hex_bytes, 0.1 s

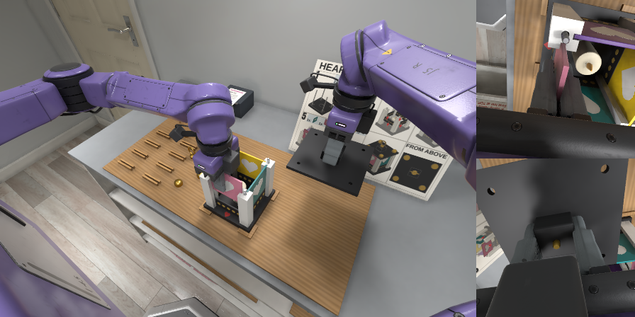R 191 364 356, 0 100 0, -54 0 -84, 39. L -60 433 331, 0 100 1, 54 -1 84, 7. Base. Camera 580, -4 73 69, 100 5 0

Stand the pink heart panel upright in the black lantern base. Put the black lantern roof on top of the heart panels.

800800800800800800B058017FE868800800800FEE800800800
